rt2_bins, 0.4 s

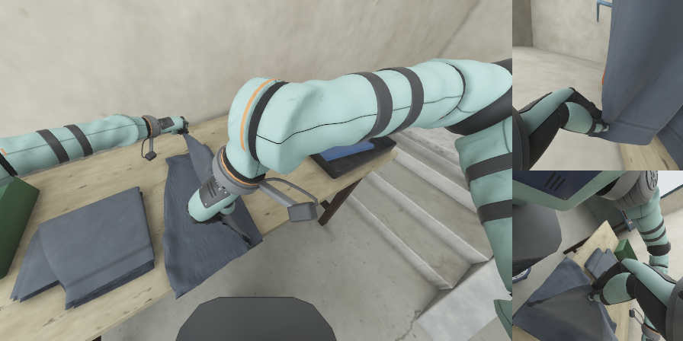R 302 64 1037, 25 -1 -97, -37 92 -11, 0, tips 11 34 105, 17 44 105, 5 42 107. L 674 257 933, 61 -2 -79, -44 82 -36, 0, tips 13 -31 106, 19 -42 105, 3 -40 107. Base. Head 0 40. Camera 170 1 1317, 64 0 -77, 0 -100 0

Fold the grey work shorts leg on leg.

0 121 140 107 124 125 127 253 128 128 128 128 128 128 128 128 128 124 134 117 125 126 125 255 128 128 128 128 128 128 128 128 128 128 128 128 128 128
